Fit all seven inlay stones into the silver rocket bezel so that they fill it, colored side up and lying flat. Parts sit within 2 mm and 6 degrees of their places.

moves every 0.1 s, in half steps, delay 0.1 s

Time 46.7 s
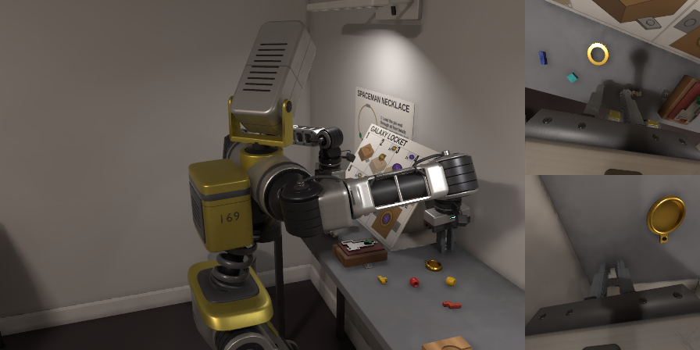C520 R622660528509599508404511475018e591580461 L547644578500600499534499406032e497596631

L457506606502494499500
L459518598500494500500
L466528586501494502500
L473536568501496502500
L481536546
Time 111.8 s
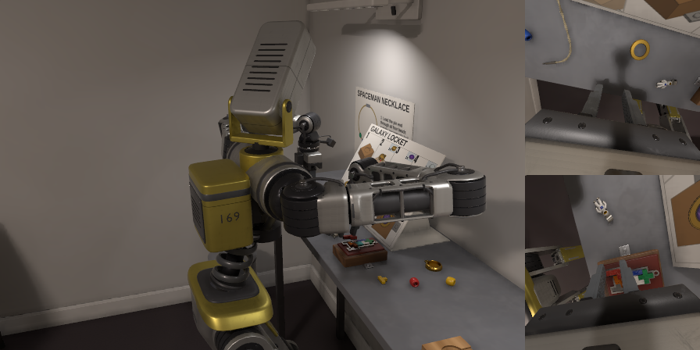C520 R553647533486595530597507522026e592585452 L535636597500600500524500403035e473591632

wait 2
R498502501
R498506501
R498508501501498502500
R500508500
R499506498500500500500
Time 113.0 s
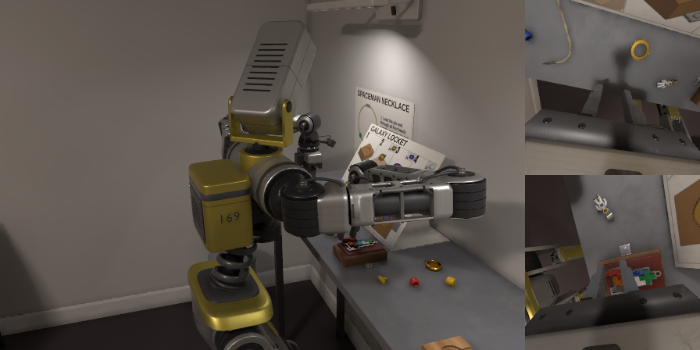C520 R553648532486594530597507523026e592586452 L535636597500600500524500403035e473591632

R499504498
R499504498
hold
R498502501
R498500504
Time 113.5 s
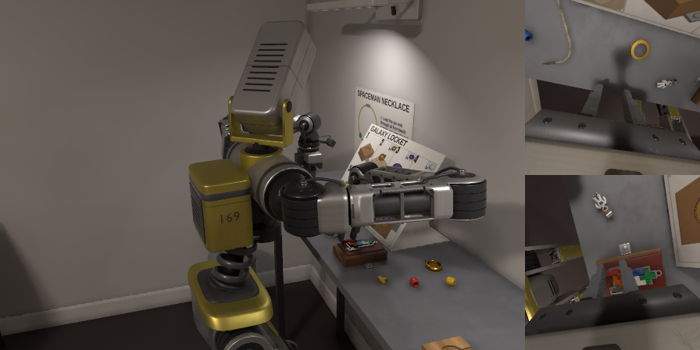C520 R553649532486594530597507523026e592587451 L535636597500600500524500403035e473591632

R499498505
hold
R502500503
R504500502
R505502501503500498500
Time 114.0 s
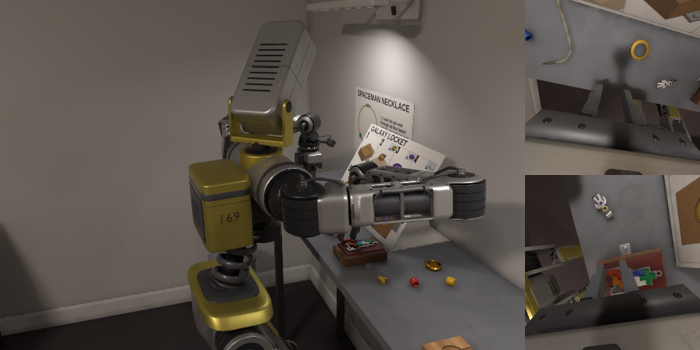C520 R553649532486595529597508523026e592587452 L535636597500600500524500403035e473591632

R504502502507500496500
R501502502507500493500
R501502502509500492500
R500502500510500494500
hold
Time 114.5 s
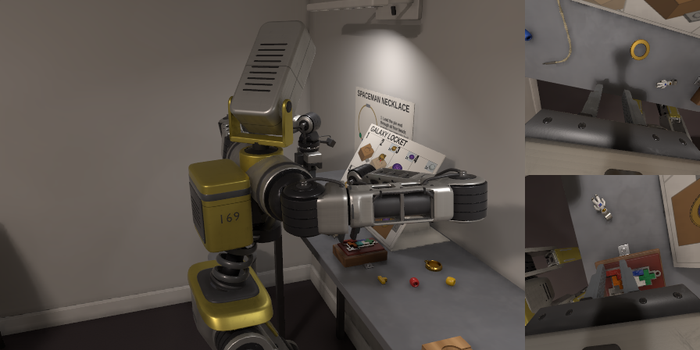C520 R553650532491593536597501523026e592588449 L535636597500600500524500403035e473591632

R501500502502500499500
hold
hold
R501500502500500500514
R501500502500500500510
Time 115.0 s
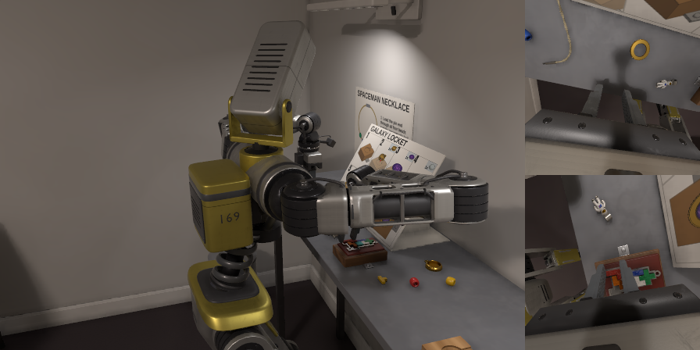C520 R553650532491593536597500523026e592588449 L535636597500600500524500403035e473591632

hold
hold
R498496497e498490501
R499486494
R501480490498504501500
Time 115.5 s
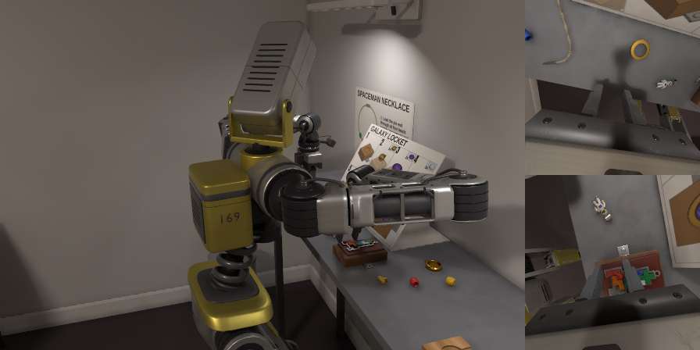C520 R553649532491593536597500523036e592587449 L535636597500600500524500403035e473591632

R505480485496514505500
R507486481493524507500
R510490478489530509500
R512492474487534510500
R516492472489536509500
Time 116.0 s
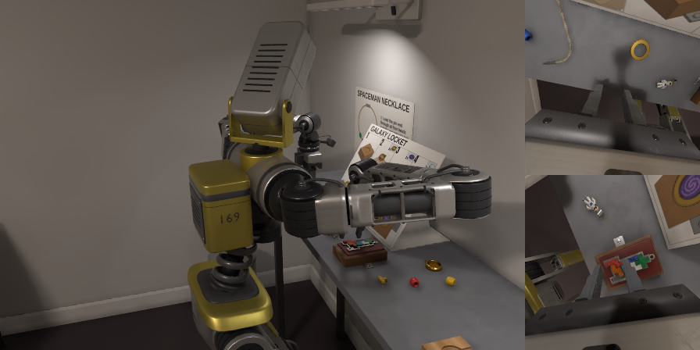C520 R555645527492594532600507505036e592584446 L535636597500600500524500403035e473591632

R516494469489536509500
R515494470489534509500
R515496470488534507500
R516498472488536507500
R515498470488536507500e495488484
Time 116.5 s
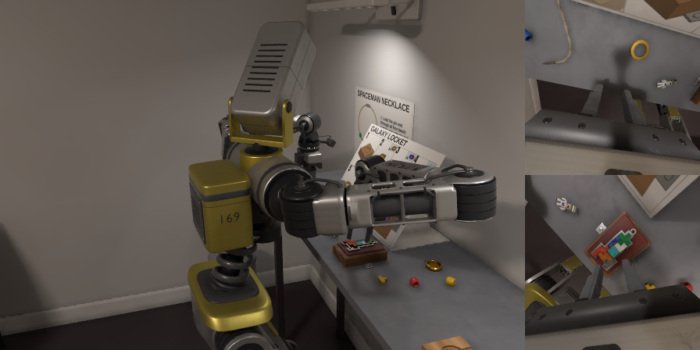C520 R559643519494597525595513471036e591582440 L535636597500600500524500403035e473591632

R513498471490536506500e494484483
R510500470489536505500
R510504470489536505500
R513506471490536504500
R513508471490536504500
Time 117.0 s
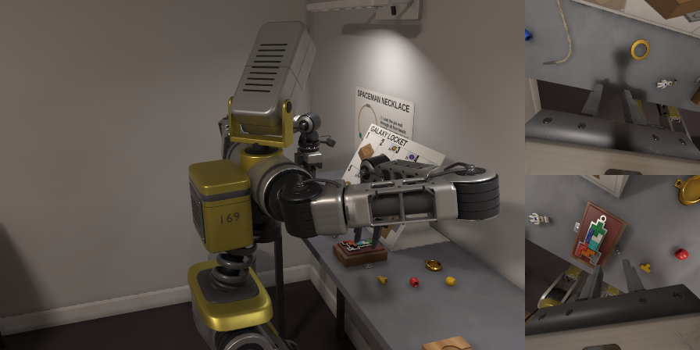C520 R562643511496598517579514440036e589579435 L535636597500600500524500403035e473591632

R510508470490538504500
R510506470490538504500
R510506470489536502500
R510508470489536502500
R507512470491536501500
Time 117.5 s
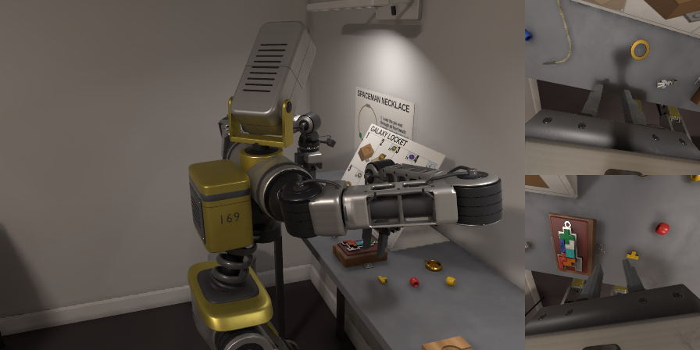C520 R565645503498600509554509416036e588579431 L535636597500600500524500403035e473591632

R506516471491538501500
R502518473490536499500
R501516478490532499500
R500516481495526499500e498496497
R500522484497518499500e498502497
